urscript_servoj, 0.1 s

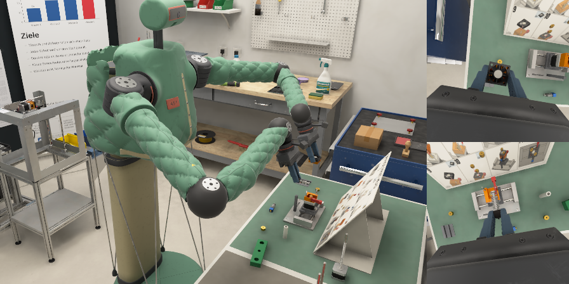R joints 71 25 -84 119 -132 96 89, 667 66 163, 42 0 -91, 0 -100 0, 14. L joints 72 68 -85 129 -126 71 61, 668 305 151, 43 -4 -90, -9 -100 0, 41. Torso joints 773. Base. Camera 1040 -1223 900, -46 79 -41, 86 51 1
servoj([1.2437, 0.4343, -1.4669, 2.0716, -2.2960, 1.6804, 1.5530]) # right
rq_move(223) # right
servoj([1.2498, 1.1785, -1.4893, 2.2457, -2.1947, 1.2430, 1.0657]) # left
rq_move(159) # left
set_torso([0.773])
set_base([0.000, 0.000, 0.0000])

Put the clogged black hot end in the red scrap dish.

servoj([1.2486, 0.5064, -1.4606, 2.1064, -2.2836, 1.6571, 1.5252]) # right
rq_move(234) # right
servoj([1.2492, 1.1767, -1.4899, 2.2456, -2.1966, 1.2440, 1.0674]) # left
rq_move(173) # left
set_torso([0.774])
